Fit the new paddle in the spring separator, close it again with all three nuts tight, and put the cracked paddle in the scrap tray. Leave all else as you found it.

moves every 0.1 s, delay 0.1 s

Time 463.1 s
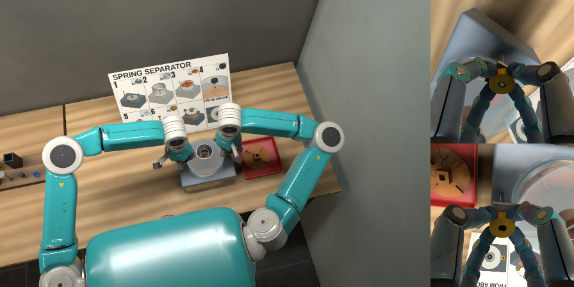C567 R508768361500600500411500545020t500484622i516500623m500517623r483500623e577732352 L468770353500600500400500498020t500516623i517500622m500483622r483500622e402700329

R500501499 Li473498483m501531477r528499481
R500501499 Li473498483m501531477r528499481
R500501499i475501484r523501487 Li473498483m501531477r528499481
R500501499 Li473498483m501531477r528498481
R500501499 Li473498483m501531477r528498481
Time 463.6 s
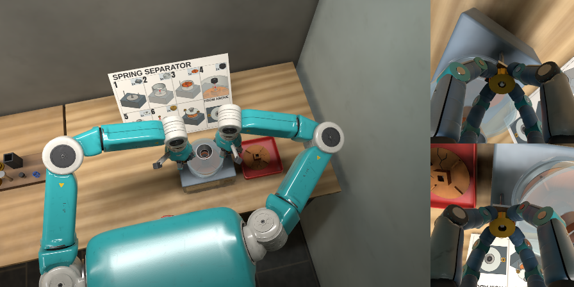C567 R508769361500600500411500545020t500484622i516500623m500517623r483500623e577733352 L468770353500600500400500498020t500516623i517500622m500483622r483500622e402700329

Li473498483m501531477r528498481
R500498499 Li473498483m501531477r528498481
Li473498483m501531477r528498481
Li473498483m501531477r528498481
Li473498483m501531477r528498481
Li473498483m501531477r528498481
Li473498483m501531477r528498481
Li473498483m501531477r528498481
R500499499500506500500 Li473498483m501531477r528498481
R501499499500514500500 Li473498483m501531477r528498481
R501499499500524500500 Li473498483m501531477r528498481
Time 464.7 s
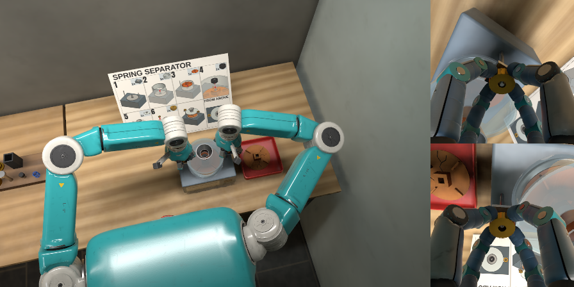C567 R508769361500600500415500553020t500484622i516500623m500517623r483500623e577732352 L468770353500600500400500498020t500516623i517500622m500483622r483500622e402700329

R500499499501533500500 Li473498483m501531477r528498481
R500499499501541500500 Li473498483m501531477r528498481
R500499499500548500500 Li473498483m501531477r528498481
R501499499500551500500 Li473498483m501531477r528498481
R501499499500552500500e503491497 Li473498483m501531477r528498481
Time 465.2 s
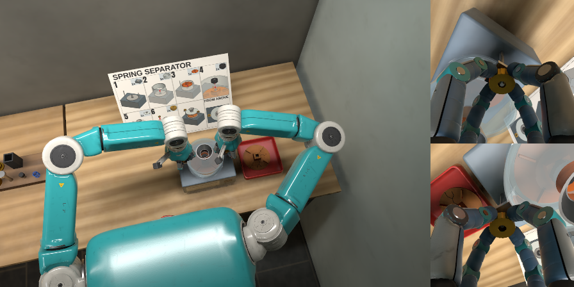C567 R507769361500600500477500597020t500484622i516500623m500517623r483500623e577730352 L468770353500600500400500498020t500516623i517500622m500483622r483500622e402700329

R501499499500552500500i475501485m499478488r524501487 Li473498483m501531477r528498481
R501499499500552500500 Li473498483m501531477r528498481
R501499499500552500500 Li473498483m501531477r528498481
R501499499500552500500i475501484m499478487r523501486 Li473498483m501531477r528498481
R501499499500552500500i475501484m499478487r523501486 Li473498483m501531477r528498481
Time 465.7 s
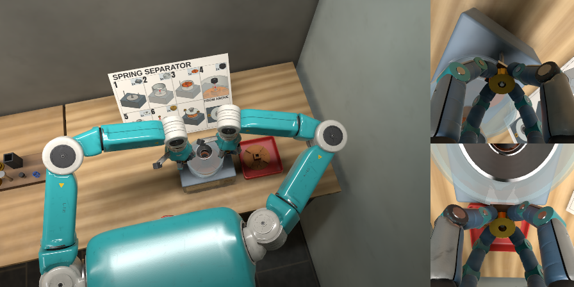C567 R507769361500600500567500575020t500484622i516500623m500517623r483500623e578727351 L468770353500600500400500498020t500516623i517500622m500483622r483500622e402701329

R501499498500552500500i475501484m499478487r523501486 Li473498483m501531477r528498481
R501499498500552500500i475501484m499478488r523501487 Li473498483m501531477r528498481
R501499498500551500500e502491497 Li473498483m501531477r528498481
R501499498500552500500 Li473498483m501531477r528498481
R501499498500552500500 Li473498483m501531477r528498481
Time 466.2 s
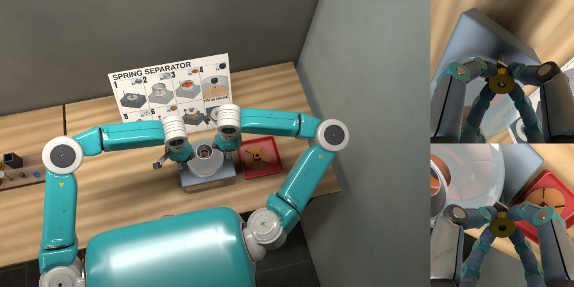C567 R507770361500600500599500488020t500484622i516500623m500517623r483500623e578723350 L468770353500600500400500498020t500516623i517500622m500483622r483500622e402700329

R501499498500551500500 Li473498483m501531477r528498481
R501499498500551500500 Li473498483m501531477r528498481
R501499498500552500500 Li473498483m501531477r528498481
R501499498499552500500 Li473498483m501531477r528498481
R500499498499552500500i475501484m499478488r523501487e500493498 Li473498483m501531477r528498481
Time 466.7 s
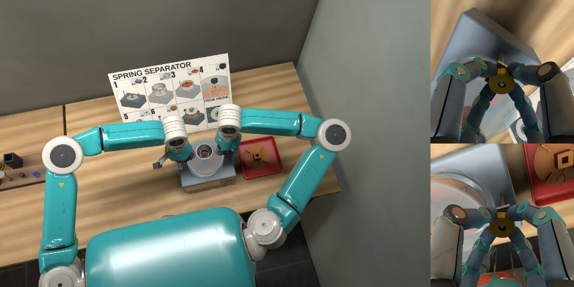C567 R507770361500600500547500412020t500484622i516500623m500517623r483500623e579721349 L468770353500600500400500498020t500516623i517500622m500483622r483500622e402700329

R500500497500551500500i475501485m499478488r523501487 Li473498483m501531477r528498481
R500500497500551500500t500514492i475501485m499478488r523501487 Li473498483m501531477r528498481
R500500497500552500500i475501484m499478488r523501487 Li473498483m501531477r528498481
R500500498500552500500i475501485m499479489r523501487 Li473498483m501531477r528498481
R500500498500552500500i475501485m499479489r523501487 Li473498483m501531477r528498481
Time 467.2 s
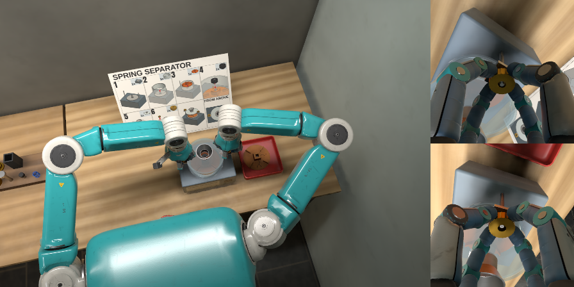C567 R508770361500600500455500411020t500483622i516500623m500517623r483500623e579719348 L468770353500600500400500498020t500516623i517500622m500483622r483500622e402700329

R500500498499552500500i475501484m499478488r523501486e499493498 Li473498483m501531477r528498481
R500500498499551500500i475501485m499478488r523501487 Li473498483m501531477r528498481
R500499498500544500500i475501485m499478488r523501487 Li473498483m501531477r528498481
R500499498500534500500i475501485m499478488r523501487 Li473498483m501531477r528498481
R500499498500520500500i475501484m499478488r524501486 Li473498483m501531477r528498481
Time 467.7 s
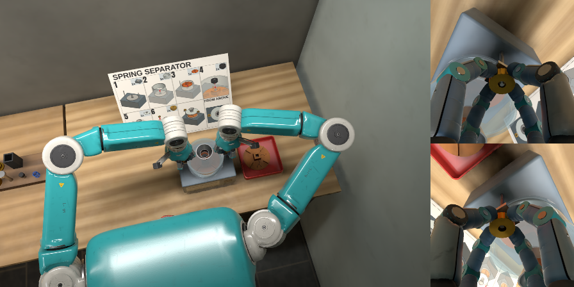C567 R508770361500600500404500473020t500484622i516500623m500517623r482500623e579716347 L468770353500600500400500498020t500516623i517500622m500483622r483500622e402700329

Ri475501484m499478488r524501486 Li473498483m501531477r528498481
Ri475501485m499478488r524501487 Li473498483m501531477r528498481
Ri475501485m499478488r524501487 Li473498483m501531477r528498481
Ri475501485m499478488r524501487 Li473498483m501531477r528498481
Ri475501485m499478488r524501486 Li473498483m501531477r528498481
Li473498483m501531477r528498481
Ri475501485m499478488r524501486 Li473498483m501531477r528498481
Rt500512493i478501487m499481490r521501488 Li473498483m501531477r528498481
Rt500505498i490500496m499492497r509500496 Li473498483m501531477r528498481
Rt500499500i501500500m500501500r499500500 Li473498483m501531477r528498481
Rt500498500i502500500m500502500r498500500 Li473498483m501531477r528498481
R500500499t500497500i503500500m500503500r498500500 Li473498483m501531477r528498481
Rt500496500i504500500m500503500r497500500 Li473498483m501531477r528498481
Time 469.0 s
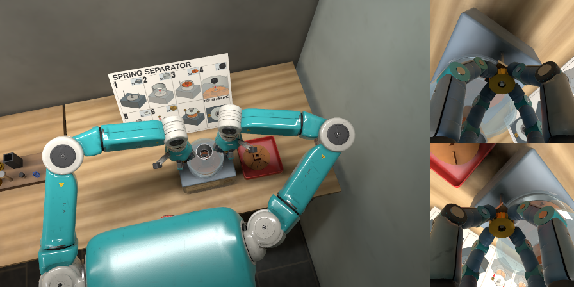C567 R508770361500600500402500480025t500481622i518500623m500519623r480500624e579716347 L468770353500600500400500498020t500516623i517500622m500483622r483500622e402700329

Rm500503500r497500500 Li473498483m501531477r528498481
Rt500499500i503500500m500503500r497500500 Li473498483m501531477r528498481
Rt500499500i503500500 Li473498483m501531477r528498481
Rt500498501i503500500 Li473498483m501531477r528498481
Rm500501500 Li473498483m501531477r528498481
Li473498483m501531477r528498481
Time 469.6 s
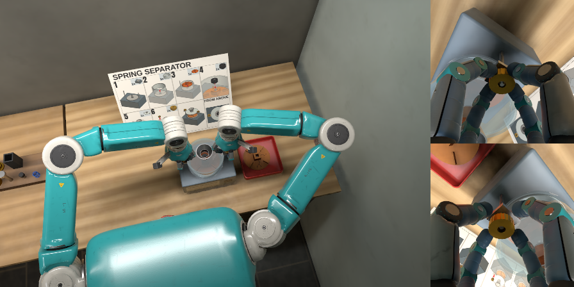C567 R508770361500600500402500480034t500477623i523500623m500524623r476500624e579716347 L468770353500600500400500498020t500516623i517500622m500483622r483500622e402700329

Li473498483m501531477r528498481
R500498499500491500500 Li473498483m501531477r528498481
R500498500500479500500 Li473498483m501531477r528498481
R500499500500465500500 Li473498483m501531477r528498481
R500499499500454500500 Li473498483m501531477r528498481
R500498499500448500500e499502501 Li473498483m501531477r528498481
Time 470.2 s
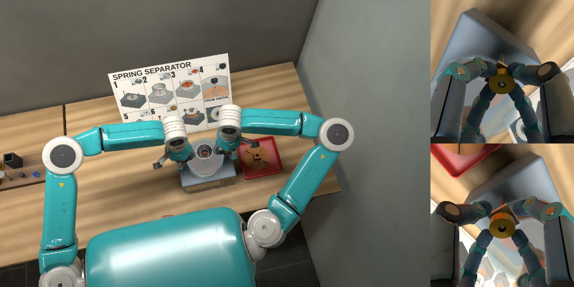C567 R508770361500600500417500445034t500476623i524500623m500524623r476500624e579718348 L468770353500600500400500498020t500516623i517500622m500483622r483500622e402700329

R500498499500446500500 Li473498483m501531477r528498481
R500498499500447500500 Li473498483m501531477r528498481
R500499500500447500500 Li473498483m501531477r528498481
R500499500500447500500 Li473498483m501531477r528498481
R500499499501446500500 Li473498483m501531477r528498481
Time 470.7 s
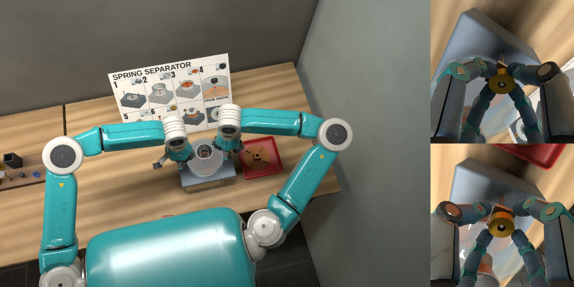C567 R507770361500600499500499400034t500476623i524500623m500524623r476500624e578720349 L468770353500600500400500498020t500516623i517500622m500483622r483500622e402700329

R500499499501446501500 Li473498483m501531477r528498481
R500499499500446500500e500503501 Li473498483m501531477r528498481
R501498499500447500500 Li473498483m501531477r528498481
R500498499500446500500 Li473498483m501531477r528498481
R500499499500447500500 Li473498483m501531477r528498481
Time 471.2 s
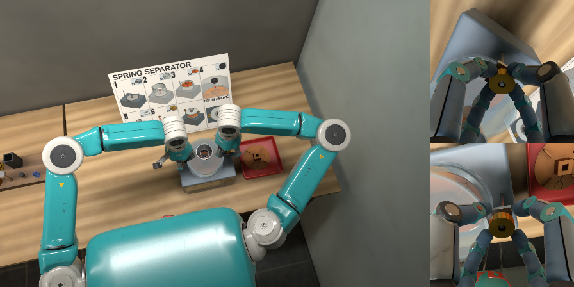C567 R507770361500600500584500446034t500476623i524500623m500524623r476500624e579723350 L468770353500600500400500498020t500516623i517500622m500483622r483500622e402701329

R500498499500447500500 Li473498483m501531477r528498481
R500498499500446500500 Li473498483m501531477r528498481
R500499499500447500500e500503501 Li473498483m501531477r528498481
R500499499500447500500 Li473498483m501531477r528498481
R500498498500446500500 Li473498483m501531477r528498481
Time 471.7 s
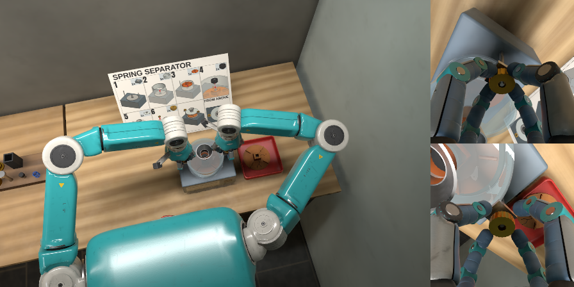C567 R507770361500600500591500541034t500476623i524500623m500524623r476500624e578726350 L468770353500600500400500498020t500516623i517500622m500483622r483500622e402700329

R500499498500446500500 Li473498483m501531477r528498481
R500499499500446500500 Li473498483m501531477r528498481
R500499499500447500500 Li473497483m501531477r528498481
R500499499500446500500e499504501 Li473497483m501531477r528498481
R500499500500446500500 Li473497483m501531477r528498481
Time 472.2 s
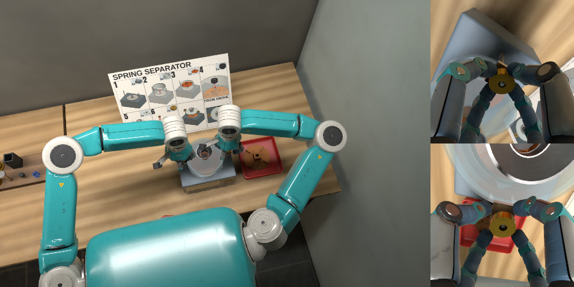C567 R507770361500600500525500597034t500476623i524500623m500524623r476500624e578729351 L468770353500600500400500498020t500516623i517500622m500483622r483500622e402700329

R500499500500447500500 Li473497483m501531477r528498481
R500499499500447500500 Li473497483m501531477r528498481
R500498499500448500500 Li473497483m501531477r528498481
R500498499500454500500 Li473497483m501531477r528498481
R500499499500465500500 Li473497483m501531477r528498481
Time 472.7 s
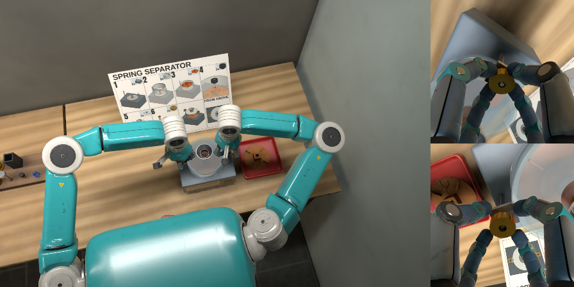C567 R508770361500600500427500568034t500476623i524500623m500524623r476500624e577733352 L468770353500600500400500498020t500516623i517500622m500483622r483500622e402700329

R500499499500480500500 Li473497483m501531477r528498481
Li473497483m501531477r528497481
Li473497483m501531477r528497481
Li473497483m501531477r528497481
Rt500503500i498500500m500498500r504500500 Li473497483m501531477r528497481
Rt500505500i495500500m500495500r506500500 Li473497483m501531477r528497481
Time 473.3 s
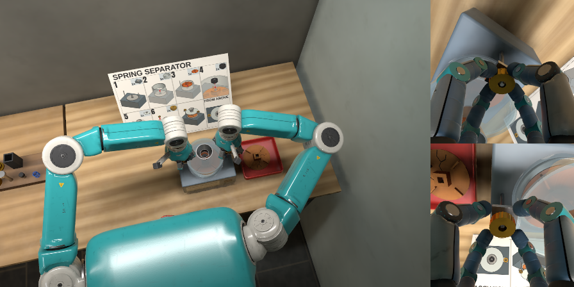C567 R508770361500600500412500548034t500476623i524500623m500524623r476500624e577734352 L468770353500600500400500498020t500516623i517500622m500483622r483500622e402700329

Rt500505500r506500500 Li473497483m501531477r528497481
Rt500505500i495500500m500495500r506500499 Li473497483m501531477r528497481
Rt500505500i495500500m500495500r505500499 Li473497483m501531477r528497481
Rt500502499i497500499m500497499r504500498 Li473497483m501531476r528497481
Rt500508495i488500494m500488494r513500494 Li473497483m501531476r528497481
Rt500513493i482500490m500482490r519500490 Li473497483m501531477r528497481
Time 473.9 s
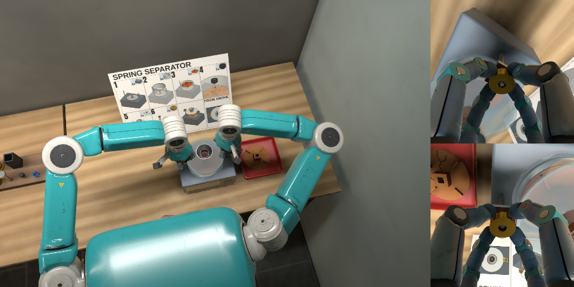C567 R508770361500600500412500548023t500482623i518500623m500518623r482500623e577734352 L468770353500600500400500498020t500516623i517500622m500483622r483500622e402700329

Ri483500491 Li473497483m501531477r528497481
Rm500484492 Li473497483m501531477r528497481
Rt500511494 Li473497483m501531477r528497481
Li473497483m501531477r528497481
Li473497483m501531477r528497481
Li473497483m501531477r528497481
Li473497483m501531477r528497481
Li473497483m501531477r528497481
R500497499 Li473497483m501531477r528497481
Li473497483m501531477r528497481
Li473497483m501531477r528497481
Li473497483m501531477r528497481
Li473497483m501531477r528497481
R500497499500503500500 Li473497483m501531477r528497481
R500497499500510500500e502495499 Li473497483m501531477r528497481
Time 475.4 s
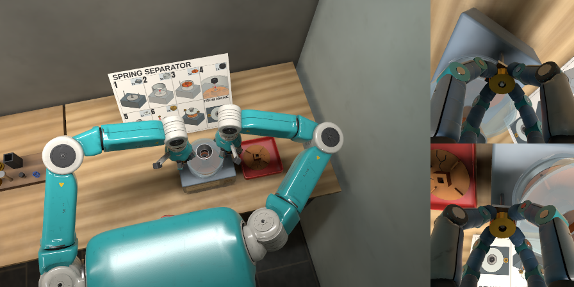C567 R508770361500600500413500549021t500483623i518500623m500518623r483500623e577734352 L468770353499600500400499498020t500516623i517500622m500483622r483500622e402700329

R500497499501519500500 Li473497483m501531477r528497481
R500497499501528500500 Li473497483m501531477r528497481
R500498499500537500500 Li473497483m501531477r528497481
R500497499500544500500 Li473497483m501531477r528497481
R500497499500549500500 Li473497483m501531477r528497481
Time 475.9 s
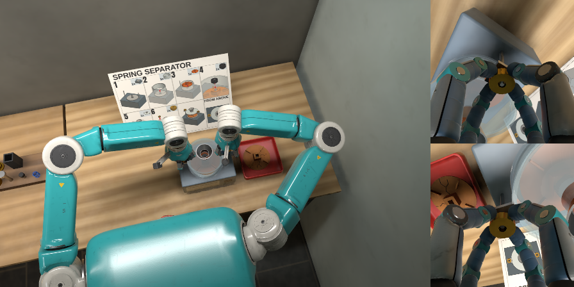C567 R508770361500600500446500584021t500483623i518500623m500518623r483500623e577732352 L468770353499600500400499498020t500516623i517500622m500483622r483500622e402700329

R500498499500552500500 Li473497483m501531477r528497481
R500497499500552500500e501491498 Li473497483m501531477r528497481
R500497499500551500500 Li473497483m501531477r528497481
R500498499501551500500 Li473497483m501531477r528497481
R500498499501551500500 Li473497483m501531477r529497481
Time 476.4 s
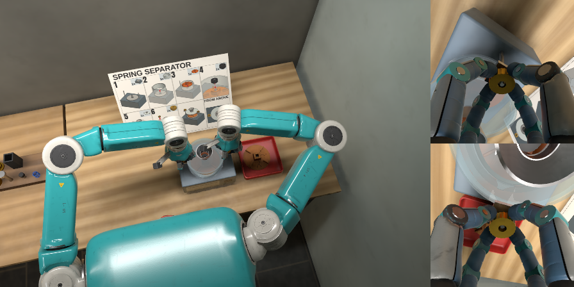C567 R507770361500600500545500589021t500483623i518500623m500518623r483500623e578728351 L468770353499600500400499498020t500516623i517500622m500483622r483500622e402700329

R500498499500552500500 Li473497483m501531477r528497481
R500498499500552500500 Li473497483m501531477r529497481
R500497499500551500500e502490497 Li473497483m501531477r528497481
R500497499500552500500 Li473497483m501531477r528497481
R500498499501551500500 Li473497483m501531477r528497481
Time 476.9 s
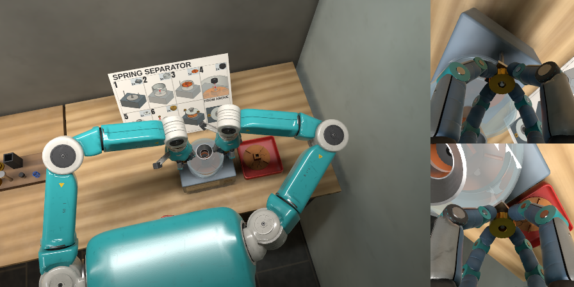C567 R507770361500600499599500515021t500483622i518500623m500518623r483500623e578724350 L468770353500600500400500498020t500516623i517500622m500483622r483500622e402701329

R500498499501551500500 Lt500480489i473497483m501531477r529497481
R500498499500551500500 Li473497483m501531477r528497481
R500498499500552500500 Li473497483m501531477r529497481
R501498499500552500500 Li473497483m501531477r528497481
R501498499500551500500 Li473497483m501531477r528497481
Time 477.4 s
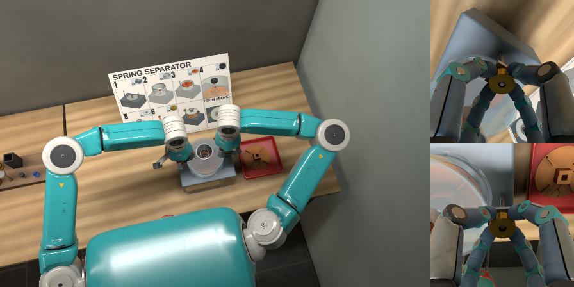C567 R507770361500600500576500435021t500483622i518500623m500518623r483500623e578723350 L468770353499600500400499498020t500516623i517500622m500483622r483500622e402701329

R501498499500551500500e501492497 Li473497483m501531477r528497481
R501498499500551500500t500513494i482499490m499482490r520499489 Li473497483m501531477r528497481
R501498498500552500500t500514493i480499489m499480489r522499488 Li473497483m502531477r528497481
R501498498500551500500t500516492i478499487m499477487r524499486 Li473497483m502531477r529497481
R500498498500551499500i478499487r524499486 Li473497483m502531477r528497481
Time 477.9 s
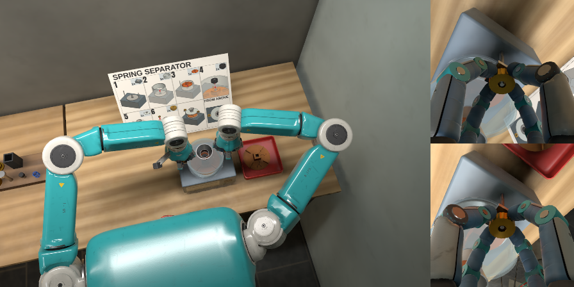C567 R507770361499600500491500400021t500483623i517500622m500517622r483500623e579720348 L468770353499600500400499498020t500516623i517500622m500483622r483500622e402700329

R501498499500551499500i478499487m499478487r524499486 Li473497483m502531477r528497481
R501498499500552500500i478499487m499478487r524499486 Li473497483m502531477r528497481
R501498499500552500500e500492497 Li473497483m502531477r528497481
R501498499500548500500 Li473497483m502531477r529497481
R500498498500539500500 Li473497483m502531477r528497481
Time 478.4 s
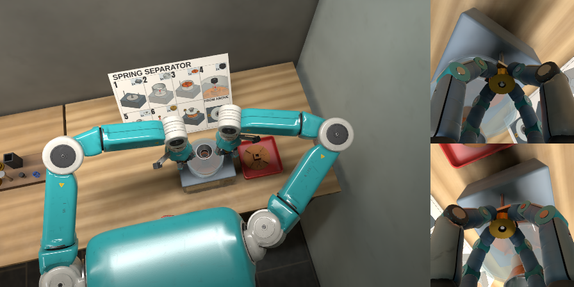C567 R508770361500600500414500449021t500483623i517500622m500517622r483500623e579717348 L468770353499600500400499498020t500516623i517500622m500483622r483500622e402700329

R500498498500527500500 Li473497483m502531477r529497481
R500498498500514500500 Lt500480488i473497483m502531477r528497481
Rt500512494i483499491m499483491r519499490 Li473497483m502531477r528497481
Ri484499491m499483491r518499490 Li473497483m502531477r528497481
Rt500513493i482499490m499481490r521499489 Li473497483m502531477r528497481
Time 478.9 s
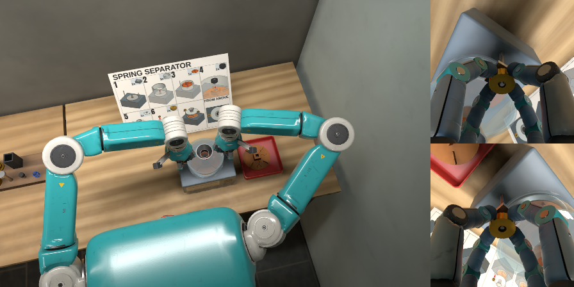C567 R508770361500600500402500480024t500481623i518500623m500519623r481500624e579716347 L468770353499600500400499498020t500516623i517500622m500483622r483500622e402700329

Rt500508496i488499494m499488494r513499494 Li473497483m502531477r528497481
Rt500501499i498500499m500498499r502500499 Li473497483m502531477r528497481
Rt500499500i501500500m500501500r499500500 Li473497483m502531477r528497481
Rt500498500i502500500m500502500r498500500 Li473497483m502531477r528497481
Rt500497500i503500500m500503500r497500500 Li473497483m502531477r528497481
Rt500496500i504500500m500504500r497500500 Li473497483m502531477r528497481
Ri503500500m500503500 Li473497483m502531477r528497481
Ri502500500r497500499 Li473497483m502531477r528497481
Rt500499500i502500500m500502500 Li473497483m502531477r528497481
Rt500499500r498500500 Li473497483m502531477r528497481
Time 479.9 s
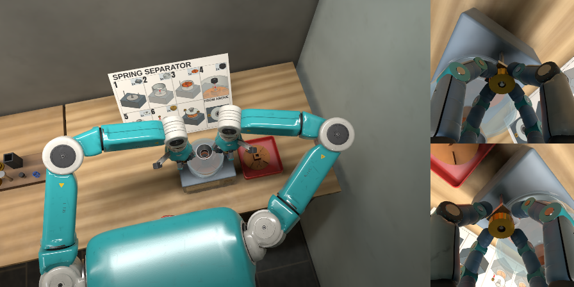C567 R508770361499600500402500480032t500477623i522500622m500523623r477500623e579716347 L468770353499600500400499498020t500516623i517500622m500483622r483500622e402700329

Li473497483m502531477r528497481
Li473497483m502531477r528497481
R500498499500496500500 Li473497483m502531477r528497481
R501498499500485500500i501500501 Li473497483m502531477r528497481
R501498500500472500500 Li473497483m502531477r528497481
R500499500500459500500 Li473497483m502531477r528497481
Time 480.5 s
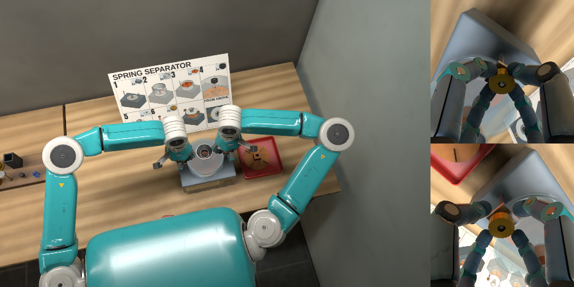C567 R508770361499600500404499471034t500476623i524500623m500524623r475500623e579716347 L468770353499600500400499498020t500516623i517500622m500483622r483500622e402700329

R499499499500450500500 Li473497483m502531477r528497481
R500499499500447500500e498504502 Li473497483m502531477r528497481
R500498500501446500500 Li473497483m502531477r528497481
R500498499501446500500 Li473497483m502531477r528497481
R500499499500447500500 Li473497483m502531478r529497481
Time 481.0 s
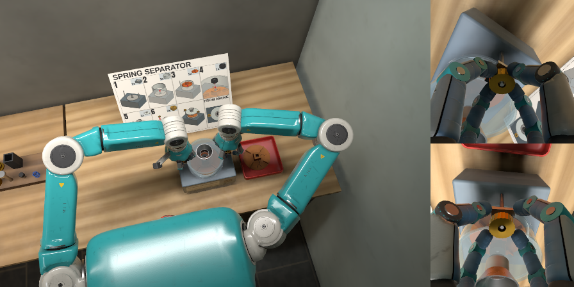C567 R507770361500600500462500407034t500476623i525500623m500524623r475500623e579719348 L468770353499600500400499498020t500516623i517500622m500483622r483500622e402701329

R500498499500447500500 Li473497483m502531478r528497481
R500498499500446500500e501503501 Li473497483m502531478r528497481
R500498499500446500500 Li473497483m502531477r528497481
R500498499500447500500 Li473497483m502531477r528497481
R500499499500447500500 Li473497483m502531478r529497481
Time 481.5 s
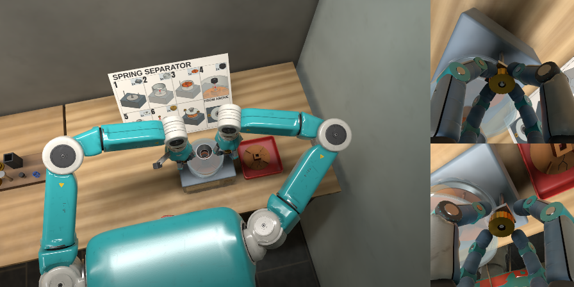C567 R507770361500600499565500424034t500476623i525500623m500524623r475500623e578722349 L468770353499600500400500498020t500516623i517500622m500483622r483500622e402700329

R501499499500446500500 Li473497483m502531478r528497481
R500499499500446500500 Li473497483m502531478r528497481
R500499499500447500500e500503501 Li473497483m502531478r528497481
R500499499500447500500 Li473497483m502531478r528497481
R500498499500447501500 Li473497483m502531478r528497481
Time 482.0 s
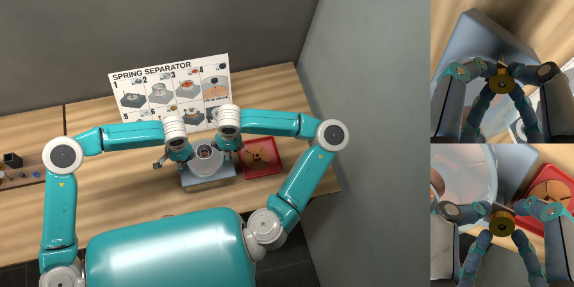C567 R507770361501600499600499503034t500476623i525500623m500524623r475500623e578725350 L468770353499600500400499498020t500516623i517500622m500483622r483500622e402700329

R500499499500446501500 Li473497483m502531478r529497481
R500499499500447500500 Li473497483m502531478r528497481
R500499499500447500500 Li473497483m502531478r528497481
R500499499500447500500e499504501 Li473497483m502531478r528497481
R500499499500447500500 Li473497483m502531478r528497481
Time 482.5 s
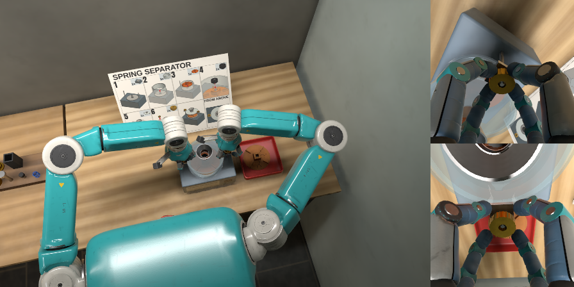C567 R507770361500600500544500590034t500476623i525500623m500524623r475500623e578729351 L468770353499600500400499498020t500516623i517500622m500483622r483500622e402700329

R500498499500447500500 Li473497483m502531478r528497481
R500498499500446500500 Li473497483m502531478r528497481
R500498498500446500500 Li473497483m502531478r528497481
R500499498500446500500e500505501 Li473497483m502531478r528497481
R500499499501450500500 Li473497483m502531478r528497481
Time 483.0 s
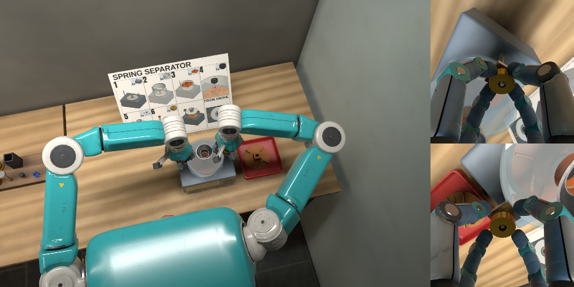C567 R508770361500600500448500585034t500476623i525500623m500524623r475500623e578732352 L468770353499600500400499498020t500516623i517500622m500483622r483500622e402701329

R500499499501461500500 Li473497483m502531478r528497481
R501499499500473500500 Li473497483m502531478r528497481
R501499499500486500500 Li473497483m502531478r528497481
R500498499 Li473497483m502531478r528497481
Li473497483m502531478r528497481
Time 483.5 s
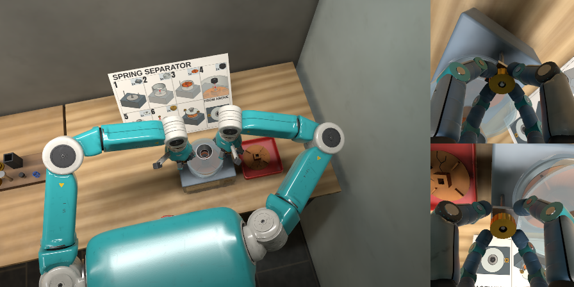C567 R508770361500600500412500547034t500476623i525500623m500524623r475500623e578733352 L468770353499600500400499498020t500516623i517500622m500483622r483500622e402700329

Li473497483m502531478r528497481
Rt500505500i494500500m500494500r506500500 Li473497483m502531478r528497481
Rm500491500 Li473497483m502531478r528497481
Rt500505500i494500500m500496500r506500500 Li473497483m502531478r528497481
Rt500505500i494500500m500501500r506500500 Li473497483m502531478r528497481
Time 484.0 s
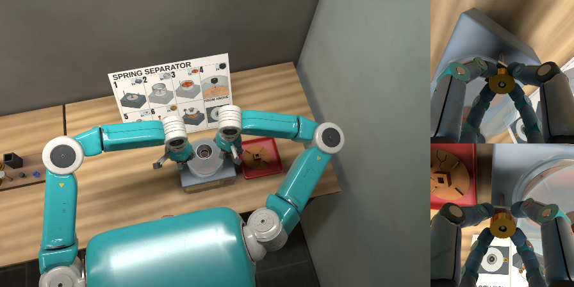C567 R508770361500600501412500548026t500481623i520500624m500520624r480500624e577733352 L468770353500600500400500498020t500516623i517500622m500483622r483500622e402700329

Rt500501500i497500499m500497499r503500499 Li473497483m502531478r528497481
Rt500506497i490500495m500488495r510500495 Li473497483m502531478r528497481
Rt500511494i482500490m500479490r519500490 Li473497483m502531478r528497481
Rm500481491r518500491 Li473497483m502531478r528497481
Ri484500491r517500491 Li473497483m502531478r528497481
Rt500509495 Li473497483m502531478r528497481
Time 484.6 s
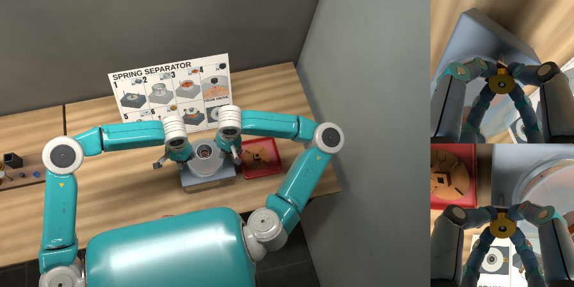C567 R508770361500600501412500548021t500484622i517500623m500518623r482500623e577733352 L468770353499600500400499498020t500516623i517500622m500483622r483500622e402700329

Li473497483m502531478r528497481
Ri484500492 Li473497483m502531478r528497481
Li473497483m502531478r528497481
R500498499500503500500 Li473497483m502531478r528497481
R500498499500510500500 Li473497483m502531478r528497481
R500498499500519500500 Li473497483m502531478r528497481
R500498499500528500500 Li473497483m502531478r528497481
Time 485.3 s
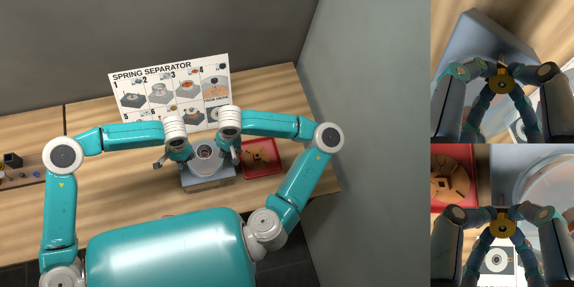C567 R508770361500600500420500560021t500483622i517500623m500518623r483500623e577733352 L468770353499600500400499498020t500516623i517500622m500483622r483500622e402700329

R500498499500537500500e501493498 Li473497483m502531478r528497481
R500498499500545500500 Li473497483m502531478r528497481
R500498499500549500500 Li473497483m502531478r528497481
R500498499500551500500 Li473497483m502531478r528497481
R501498499500552500500 Li473497483m502531478r528497481
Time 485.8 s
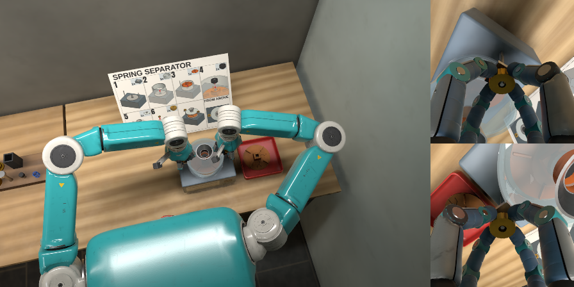C567 R507770361500600500480500598021t500483622i517500623m500518623r483500623e578730352 L468770353499600500400499498020t500516623i517500622m500483622r483500622e402700329

R501498499500551500500 Li473497483m502531478r528497481
R501498499500551500500t500510495i483500491m500482491r517500491e501493498 Li473497483m502531478r528497481
R501498499500552500500t500512494i480500489m500480489r519500490 Li473497483m502531478r528497481
R501498499500552500500t500514493i478500488m500478488r521500488 Li473497483m502531478r528497481
R501498499500552500500t500514492i477500486m500477486r522500487 Li473497483m502531478r528497481
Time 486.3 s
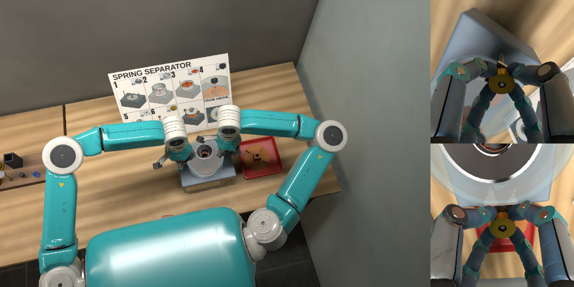C567 R507770361500600500575500566021t500483622i517500623m500517623r483500623e578727351 L468770353500600500400500498020t500516623i517500622m500483622r483500622e402700329

R501498499500551500500i477500487e502491497 Li473497483m502531478r528497481
R501498499500551500500m500477487 Li473497483m502531478r528497481
R501498498500551500500 Li473497483m502531478r528497481
R501498498500551500500 Li473497483m502531478r528497481
R501498498500552499500 Li473497483m502531478r528497481
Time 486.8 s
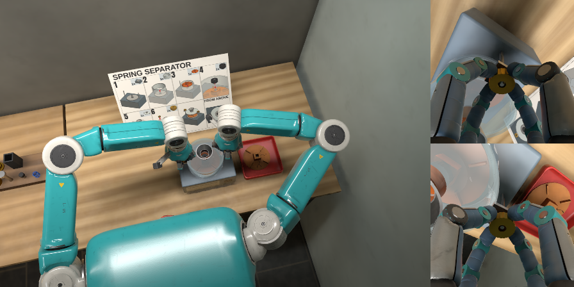C567 R507770361500600500597500478020t500483622i517500623m500517622r483500623e579724350 L468770353499600500400499498020t500516623i517500622m500483622r483500622e402700329

R501498499500552499500 Li473497483m502531478r528497481
R500498499500552500500 Li473497483m502531478r528497481
R500498498500551500500e501491497 Li473497483m502531478r528497481
R500499498500551500500t500511495i483499491m500482491r517499491 Li473497483m502531478r528497481
R500499498500551500500t500510495i484499491m500483491r517499491 Li473497483m502531478r528497481
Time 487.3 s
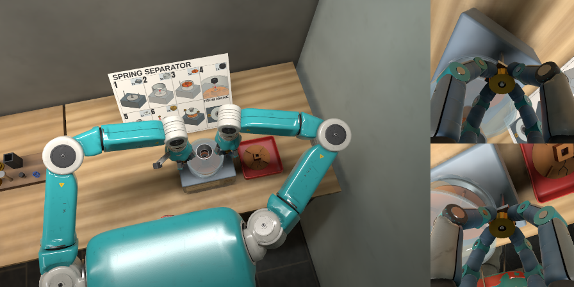C567 R507770361500600499537500407021t500483622i517500623m500517622r483500623e579721349 L468770353500600500400500498020t500516623i517500622m500483622r483500622e402701329

R500498498500551500500t500512494i481499490m500481490r519499490 Li473497483m502531478r528497481
R500499498500551500500t500514493i479499488m500479488r521499488 Li473497483m502531478r528497481
R500499498500551500500t500515492i478499487m500477487r522499487 Li473497483m502531478r528497481
R500498498500551500500i478499487r522499487 Li473497483m502531478r528497481
R500498498500552500500i478499487r522499487 Li473497483m502531478r528497481
